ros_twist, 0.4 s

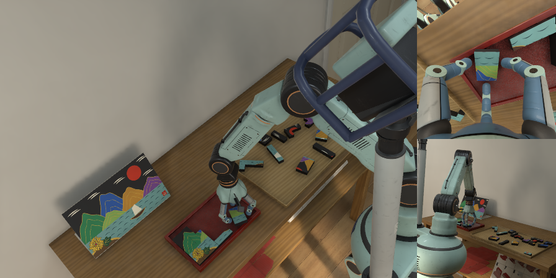R 373 261 41, -11 0 -99, 82 57 -8, 62, tips 0 -39 147, 34 19 147, -34 19 147. Base. Camera -226 748 1221, 56 -40 -73, -69 -71 -13

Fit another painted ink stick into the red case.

twist: {linear: {x: 0.000, y: 0.000, z: -0.020}, angular: {x: 0.00, y: 0.00, z: 0.00}}
gripper: {position: 0.062}
thumb: {thumb_x: 0.000, thumb_y: 0.000, thumb_z: 0.000}
index: {index_x: 0.000, index_y: 0.000, index_z: 0.000}
middle: {middle_x: 0.000, middle_y: 0.000, middle_z: 0.000}
cmd_vel: {linear: {x: 0.000, y: 0.000}, angular: {z: 0.000}}
